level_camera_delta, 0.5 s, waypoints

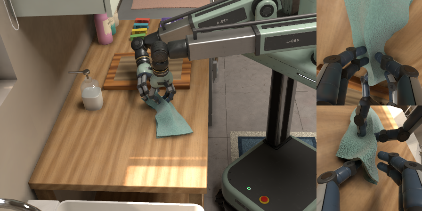R -119 1011 1319, 17 50 -85, -54 -67 -50, 28, tips 0 -22 145, 12 23 147, -12 23 146. L -70 997 1279, -3 99 14, -93 2 -36, 12, tips 0 19 146, 12 -13 146, -12 -7 148. Camera 1051, -6 62 78, 100 9 0

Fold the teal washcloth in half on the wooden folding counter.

R498497501499498505501t500498500i500500500m500500500 L500500500500500500488t500491497i500504499m500508497
